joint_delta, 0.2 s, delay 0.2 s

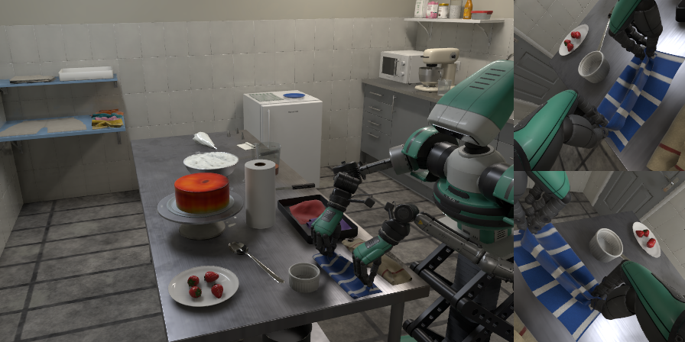R joints 73 36 -60 108 51 -84 40, 535 -58 880, -9 -4 -100, 93 36 -10, 0, tips 14 37 125, 20 49 125, 4 50 125, -13 47 122, -27 49 109. L joints 69 47 -55 117 54 -83 38, 511 113 887, -9 4 -100, -93 35 10, 0, tips 15 -38 125, 22 -49 125, 3 -47 126, -12 -47 122, -28 -49 109. Torso joints 189. Base. Camera 1156 1021 1594, -32 -89 -34, -94 34 -1

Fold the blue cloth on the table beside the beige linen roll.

R520467496455545444486500t503520492i499489495m500495497l499501500 L522468491457541443485500t502481493i498511496m502504497r500499500l500499500
